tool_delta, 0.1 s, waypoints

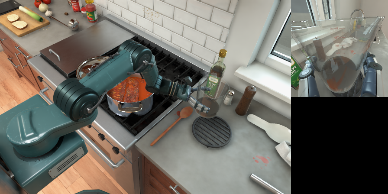R 251 710 635, 96 16 -24, -24 -1 -97, 106, tips 0 -61 123, 10 62 123, -10 59 125. Camera 900, 0 74 67, 100 0 0

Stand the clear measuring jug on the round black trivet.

R491512523503500501486t500536505i500464505m500465504
